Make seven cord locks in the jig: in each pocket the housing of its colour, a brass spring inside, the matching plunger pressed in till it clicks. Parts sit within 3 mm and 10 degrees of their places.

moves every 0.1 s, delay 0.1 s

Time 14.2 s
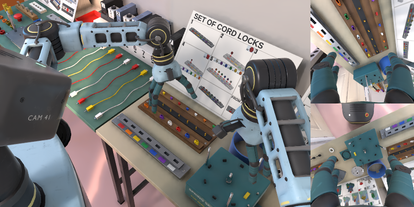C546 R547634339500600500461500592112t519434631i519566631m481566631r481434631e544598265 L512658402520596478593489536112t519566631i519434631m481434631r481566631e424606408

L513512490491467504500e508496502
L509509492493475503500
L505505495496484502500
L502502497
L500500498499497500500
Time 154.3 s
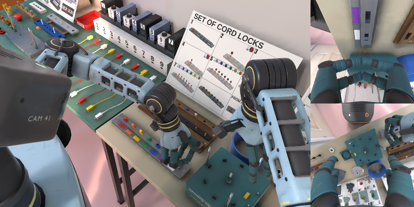C546 R547634339500600500461500592112t519434631i519566631m481566631r481434631e544598265 L519678359531590469570500571000t519505609i519494609m481495608r481506608e432618407

hold
Lt500495500i500505499m500504500r500496499
Lt500485507i500506510m500505511r500495511
Lt500474510i500502523m500501524r500498524
Lt500465507i500495526m500493528r500506528
Lt500465497i500500517m500495520r500504519
Lt500471490i500507507m500497509r500501508
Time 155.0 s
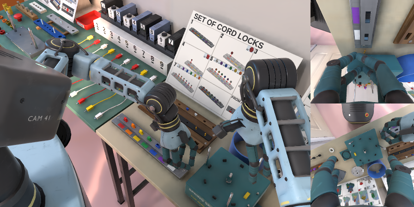C546 R547634339500600500461500592112t519434631i519566631m481566631r481434631e544598265 L519678359531590469571500571000t519488629i519479637m481491635r481510635e432618407

Lt500480488
Lt499489493i500512499m500501499
Lt496494496i500521494m500506494r500496495
Lt489505501i500520482m500501484r500501484
Lt486516504i500518469m500498472r500504471
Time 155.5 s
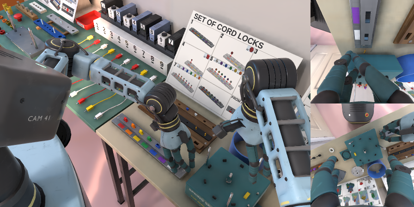C546 R547634339500600500461500592112t519434631i519566631m481566631r481434631e544598265 L519678359531590469571500571000t517481629i519471640m481492637r481507637e432618406

Lt488515503i500514470m500494471r500505473
Lt493511501i500512474
Lt496504500i500502487m500496489r500503492
Lt497504500i500499494m500498495r500503497
Li500498497r500501497
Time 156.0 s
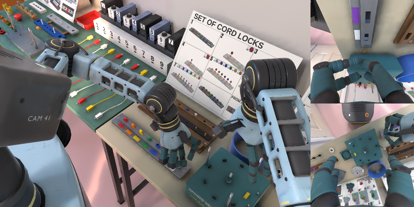C546 R547634339500600500461500592112t519434631i519566631m481566631r481434631e544598265 L519678359531590469571500571000t502497632i519489608m481488607r481512609e432618406

L505505496r500500497
L515516492t500501500
L520525490498500498500
L518529492494500494500
L512524495493500492500
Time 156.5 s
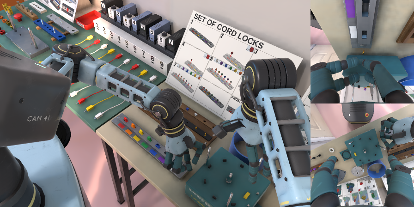C546 R547634339500600500461500592112t519434631i519566631m481566631r481434631e544598265 L523683356532589468571501571000t501499632i519487605m481487605r481512606e436622405

L505515498
L501506499
L500502500499499498500
L500500499
hold
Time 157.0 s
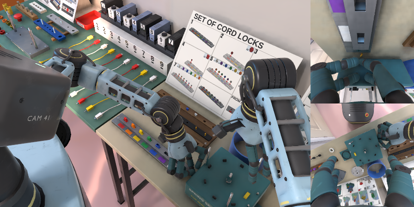C546 R547634339500600500461500592112t519434631i519566631m481566631r481434631e544598265 L525688356537585463570500571000t501499632i519487605m481487605r481512606e436625404

hold
L499502498502500501500
L499505497503500502500
L499506497e507501499
L499506498501500502500
L499504499
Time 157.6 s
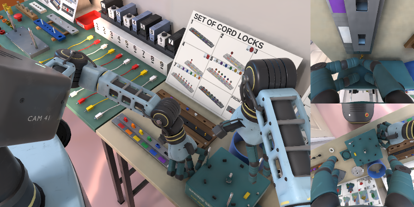C546 R547634339500600500461500592112t519434631i519566631m481566631r481434631e544598265 L525690356536586464570500571000t501499632i519487605m481487605r481512606e436626404

hold
hold
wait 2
L500500499
L500501499501500500500
L499501500502500501500
